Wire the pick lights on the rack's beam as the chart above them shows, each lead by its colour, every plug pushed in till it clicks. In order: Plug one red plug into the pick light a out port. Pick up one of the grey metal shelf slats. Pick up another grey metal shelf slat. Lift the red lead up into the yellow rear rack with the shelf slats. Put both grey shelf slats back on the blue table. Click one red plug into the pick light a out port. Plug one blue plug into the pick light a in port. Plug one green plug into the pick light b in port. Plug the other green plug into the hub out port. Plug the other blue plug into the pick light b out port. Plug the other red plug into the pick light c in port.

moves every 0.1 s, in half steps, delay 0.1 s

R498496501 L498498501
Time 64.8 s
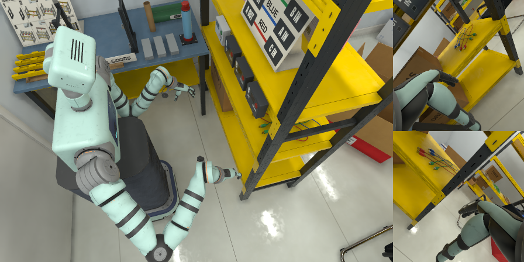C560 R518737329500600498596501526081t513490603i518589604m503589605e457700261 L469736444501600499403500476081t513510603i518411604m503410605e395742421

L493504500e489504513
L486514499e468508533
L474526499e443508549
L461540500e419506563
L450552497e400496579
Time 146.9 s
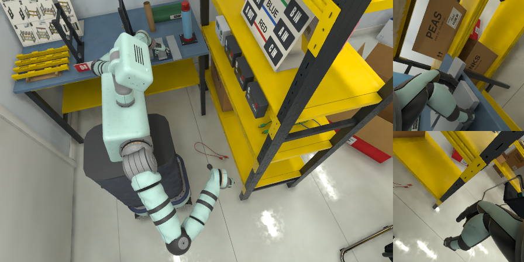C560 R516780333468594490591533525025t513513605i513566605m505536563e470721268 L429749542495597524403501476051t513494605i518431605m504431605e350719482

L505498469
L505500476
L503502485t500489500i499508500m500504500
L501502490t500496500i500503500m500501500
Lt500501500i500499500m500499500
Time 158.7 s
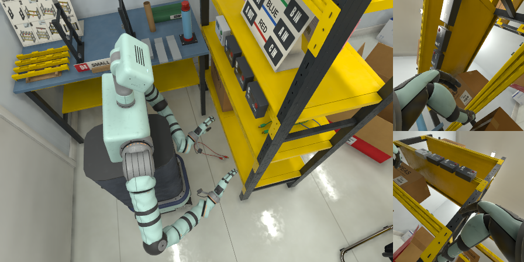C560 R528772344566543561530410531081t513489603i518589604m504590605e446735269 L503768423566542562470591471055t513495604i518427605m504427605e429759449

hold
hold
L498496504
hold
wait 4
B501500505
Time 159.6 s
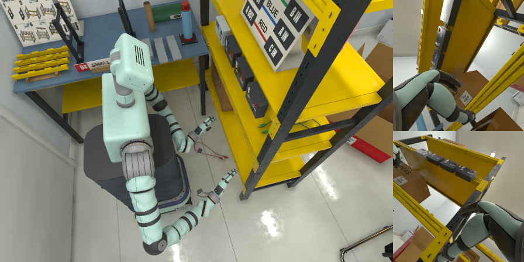C560 R528772344566543562530410531081t513489603i518589604m504590605e446735269 L503768423566542562470591471055t513495604i518427605m504427605e429759449

B502501513
B503502522
B505503531
B507504540
B508505548
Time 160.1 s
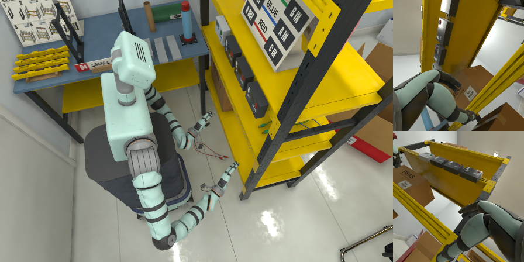C560 R531772356561543567527410533081t513489603i518589604m504590605e455735273 L500768432561542567472591469055t513495604i518427605m504427605e426759452

B508505555
L497498502 B509506561
B511507567
B511507571
B511508575
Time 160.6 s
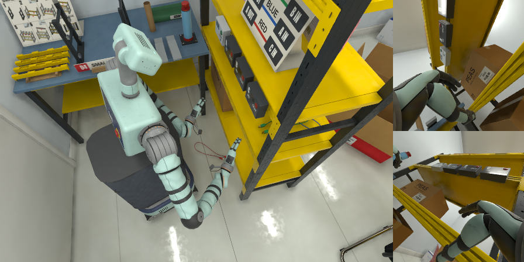C560 R538772391544543579519410539081t513489603i518589604m504590605e481735292 L489768458544542580480591463055t513495604i518427605m504427605e413759460

B512508578
B513508579
B512508579
B512508578
R497496499 B512508576
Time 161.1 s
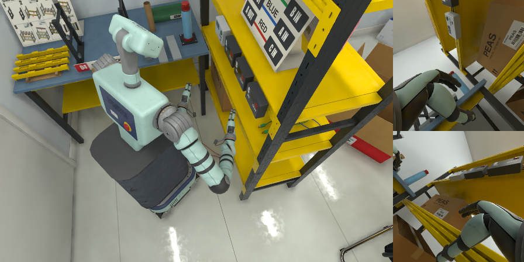C560 R533772437518543588506410543081t513489603i518589604m504590605e509735325 L467768487518542589492591459055t513495604i518427605m504427605e394759466

B511508573
B511507568
B510506563
B509506558
B508505551
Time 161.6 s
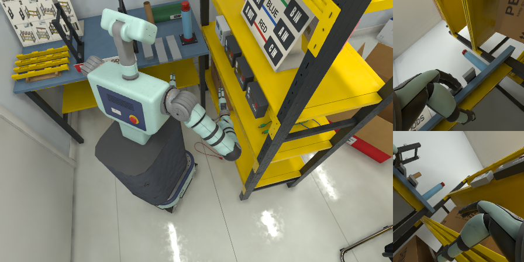C560 R518772475494543590495410543081t513489603i518589604m504590605e524735362 L441768506494542591503591458055t513495604i518427605m504427605e376759466

B507504544
B506504535
B504503526
B502502518
B501501509
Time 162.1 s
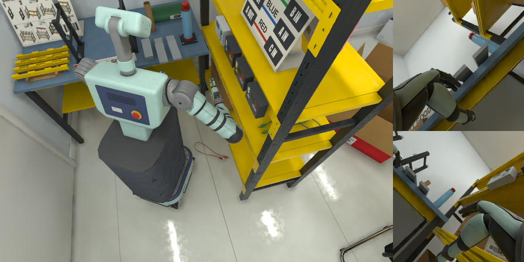C560 R506772493481543588489410542081t513489603i518589604m504590605e528735384 L425768513481542589509591459055t513495604i518427605m504427605e365759463

hold
hold
hold
hold
hold
hold
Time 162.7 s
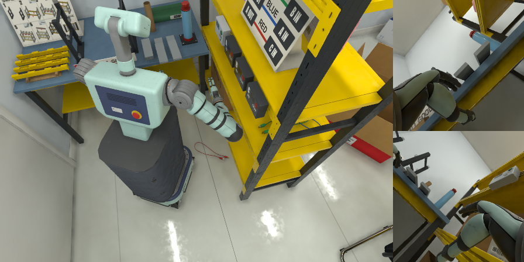C560 R505772494480543588488410541081t513489603i518589604m504590605e529735386 L424768513480542589510591459055t513495604i518427605m504427605e364759463

hold
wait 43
L503484501505500501500t500499500m500501500
L508470502513500502500t500496500i500501500
L513458502519500505500t500491500i500504500m500503500
L516452504525500506500t500499500i500499500m500501500
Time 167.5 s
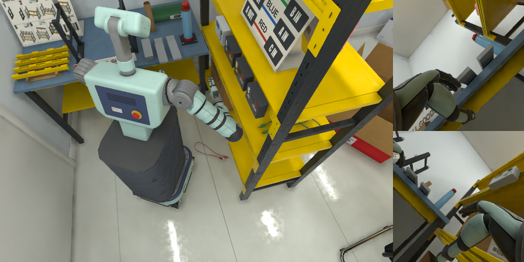C560 R505772494480543588488410541081t513489603i518589604m504590605e529735386 L426764513480536591508593465053t513492604i518427605m504428605e365759463

L516454507526498505500t500496500i500503500m500503500
L514458508527498507500t500501500
L512466509527500507500t500497500i500502500m500501500
L508476509526500505500t500500501i500501500m500502500e513492522
L504484511522500506500t500498500i500502500
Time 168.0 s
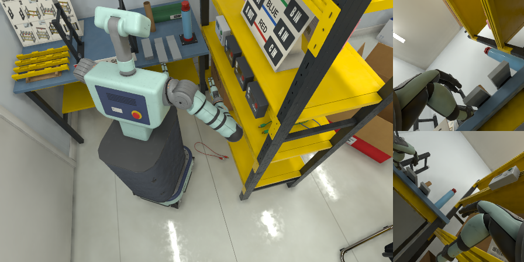C560 R505772494480543588488410541081t513489603i518589604m504590605e529735386 L430752515477510597502599490046t513488604i518430605m504430605e370758465

L498490517516500504500t500494499i500505499m500503499
L492492535510500501500t500500499i500501500m500501500
L486494548t500496500i500503500m500503500
L487496545t500502500i500501500m500501500
L491496536i500501500m500501500
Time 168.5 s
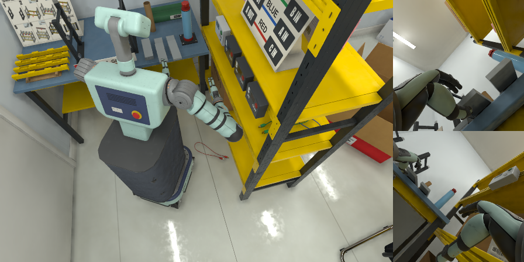C560 R505772494481543588488410541081t513489603i518589604m504590605e529735386 L429750524477499597500600501039t513485604i518434605m504434605e371755472

L494496517t500502500
L496496505
hold
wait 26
L498500504t500497500i500503500m500503500
L496500509t500495500i500505500m500505500
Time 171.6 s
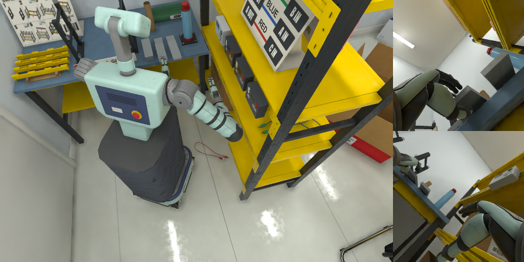C560 R505772494480543588488410541081t513489603i518589604m504590605e529735386 L428750528477499597500600501040t513487604i518434605m504434605e370754475

L496500509i500505500m500505500
L496500509t500496500i500505500m500505500
Lt500497500i500504500m500504500
L498498501t500501500i500501500m499500500
Lt500493499i500505499m500502499
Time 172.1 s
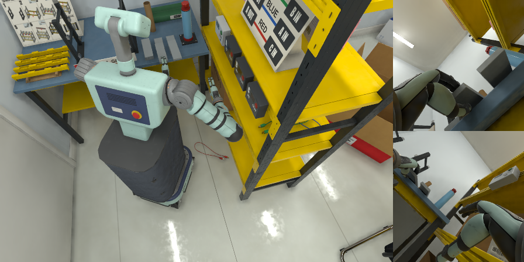C560 R505772494480543588488410541081t513489603i518589604m504590605e529735386 L428751530477499597500600501027t513481604i518441605m504441605e370753476

Lt500499500i500502500m500502500
Lt500497500i500504500m500504500
Lt500498501i500503501m500504501
Li500504500m500505500
Lt500496500i500505500m500505500
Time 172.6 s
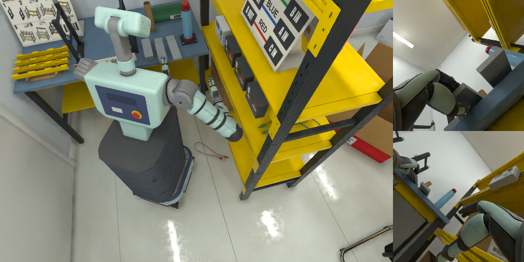C560 R505772494480543588488410541081t513489603i518589604m504590605e529735386 L428751531477499597500600501020t513478604i518446605m503445605e371753476

Lt500495500i500501500m500506500
Lt500495500m500505500
Lt500495500m500501500
Lt501486495i499511496m500505497
Lt503473487i499520491m501511494
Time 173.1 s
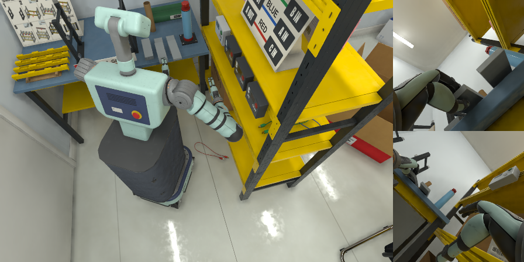C560 R505772494480543588488410541081t513489603i518589604m504590605e529735386 L428751530477499597500600501012t513473605i518448606m503449606e371753476

Lt505464478i499526486m501516491
Lt505465479i498524487
Li497525487
hold
Lm498516492
hold
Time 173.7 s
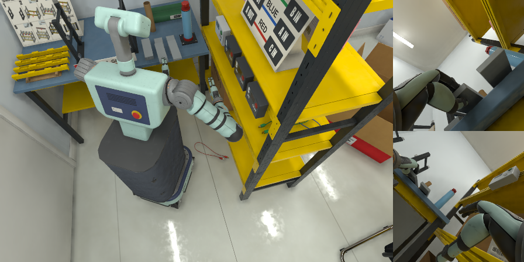C560 R505772494480543588488410541081t513489603i518589604m504590605e529735386 L428751531477499597500600501008t514471604i518451605m506450605e371753476

hold
L498492497
L500488496e498496508
L500486496
L500486496
hold
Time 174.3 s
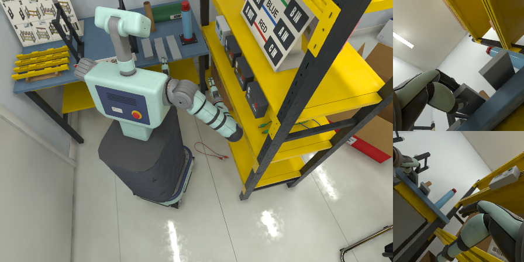C560 R505772494480543588488410541081t513489603i518589604m504590605e529735386 L428749530477500597500600500008t514471604i518451605m507451605e370753477

L498494497
hold
hold
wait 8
L499484498
L498474497
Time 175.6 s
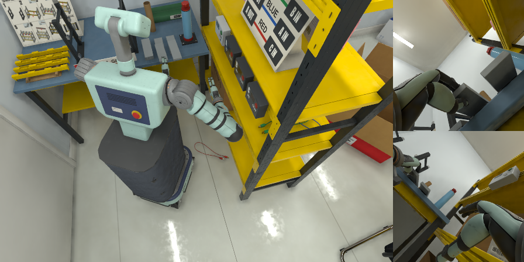C560 R505772494480543588488410541081t513489603i518589604m504590605e529735386 L428748530477500597500600500008t514471604i518451605m507451605e370753477

L500472496t506465479i498524487m497516491
L500472496
L497472495503500501500
L497472495
L497472495i497523488m497517490
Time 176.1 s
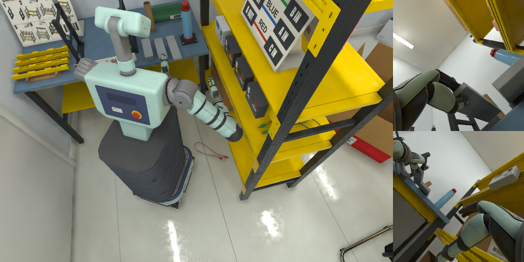C560 R505772494480543588488410541081t513489603i518589604m504590605e529735386 L429741529477499597499600501008t515471604i519451605m508451605e368753478

L497474495
L498484497m498516491
Lt503465479i497525487m502511495
hold
Lt500466480m499512493
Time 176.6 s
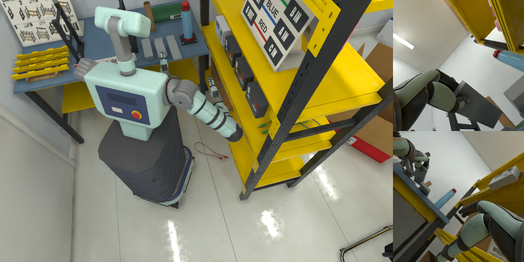C560 R505772494480543588488410541081t513489603i518589604m504590605e529735386 L429738528477499597500600501006t519470603i519450606m505453605e367753478

hold
hold
Lt499466480i497526486m502510495
hold
hold
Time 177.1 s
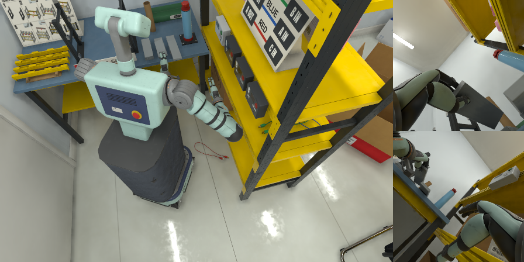C560 R505772494480543588488410541081t513489603i518589604m504590605e529735386 L429738528477499597500600501006t518470603i518450606m503453605e367753478

Lt498467481m501512494
hold
hold
Lm498514492
hold
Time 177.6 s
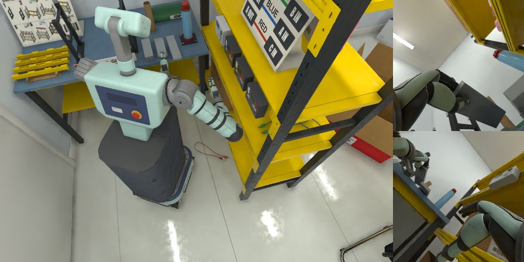C560 R505772494480543588488410541081t513489603i518589604m504590605e529735386 L429738528477499597500600501007t518470603i518450606m506452605e367753478

hold
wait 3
Lt497466481m497515491
hold
Lm499514492
Lm502511494
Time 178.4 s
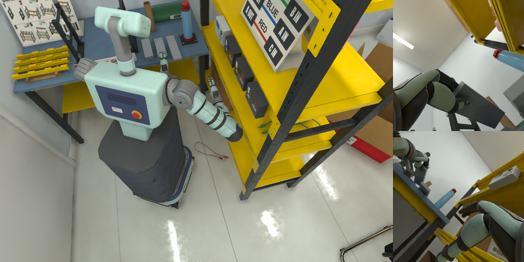C560 R505772494480543588488410541081t513489603i518589604m504590605e529735386 L429738528477499597500600501007t515470604i518450606m502453605e367753478

hold
hold
hold
hold
Lt501467481m503514492
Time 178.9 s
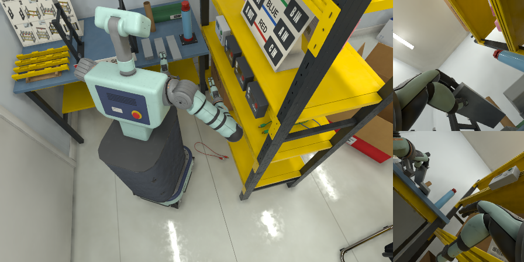C560 R505772494480543588488410541081t513489603i518589604m504590605e529735386 L429738528477499597500600501007t513470603i518450606m501451605e367753478

hold
hold
Lt504468482i498524487m499519490
Lt509469483i498522488m498521489
Lt514469484i498519490m498522488
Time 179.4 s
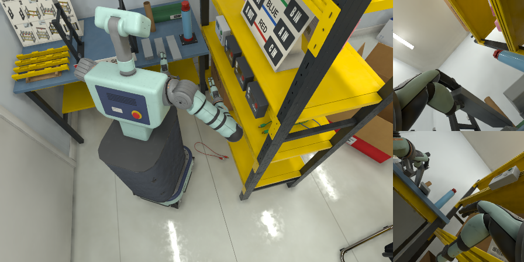C560 R505772494480543588488410541081t513489603i518589604m504590605e529735386 L429738528477499597500600501005t503468602i518455604m507447606e367753478

Lt516469483i498517490
Lt517468482
hold
Lt518467482i498516491m501520489
L499496498500500500500
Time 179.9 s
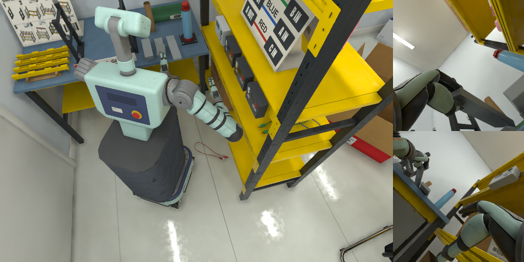C560 R505772494480543588488410541081t513489603i518589604m504590605e529735386 L429738528477499597500600501006t503470602i519456604m503448606e367753478

Lt517466481i498518490
Li499521488
Li499523488m501516491
hold
hold
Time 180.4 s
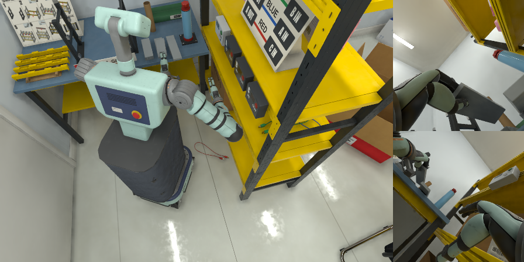C560 R505772494480543588488410541081t513489603i518589604m504590605e529735386 L429738528477499597499600501007t515472604i518451605m504453604e367753478

Lt503465479i498525486m499513492
hold
hold
Lt499465481m500509495
hold
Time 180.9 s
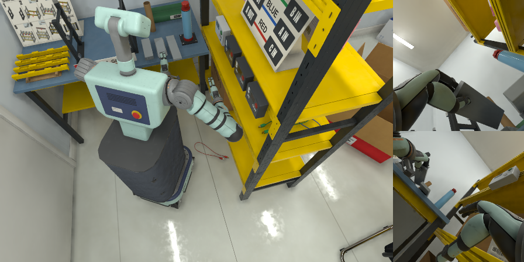C560 R505772494480543588488410541081t513489603i518589604m504590605e529735386 L429738528477499597499600501006t519471604i518450605m503455603e367753478

hold
hold
Lt499465480m501508496
hold
hold
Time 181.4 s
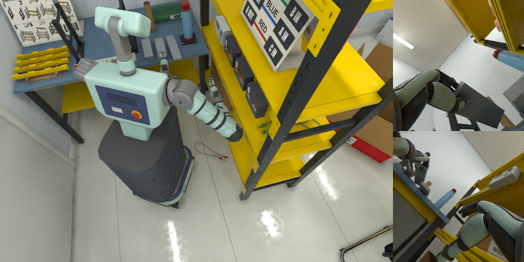C560 R505772494480543588488410541081t513489603i518589604m504590605e529735386 L429738528477499597499600501006t518471604i518450605m502454604e367753478

hold
Lt501466480m502511494
hold
hold
hold
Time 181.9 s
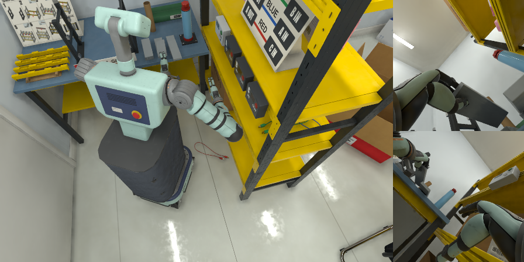C560 R505772494480543588488410541081t513489603i518589604m504590605e529735386 L429738528477499597499600501007t514471604i519450605m502452605e367753478

hold
hold
hold
hold
hold
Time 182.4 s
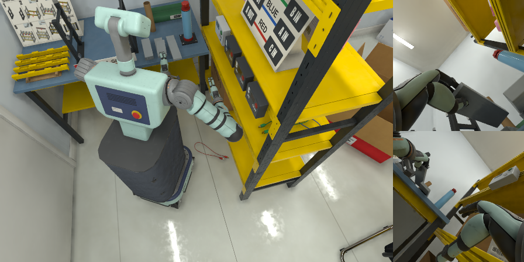C560 R505772494480543588488410541081t513489603i518589604m504590605e529735386 L429738528477499597499600501007t514471604i519451605m502452605e367753478

Lt502466481m503513493
hold
Lm501514492
Li497524487m498517490
Lt509467482i497522488m497519489
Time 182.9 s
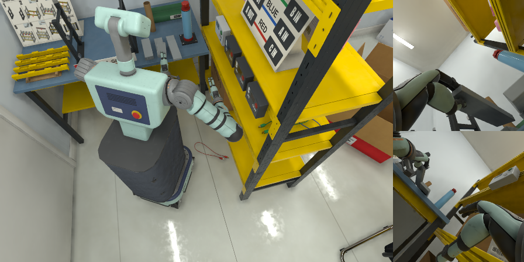C560 R505772494480543588488410541081t513489603i518589604m504590605e529735386 L429738528477499597499600501007t507470603i519453605m506448606e367753478

hold
Lt513466481
hold
hold
Lt513466481m498520488
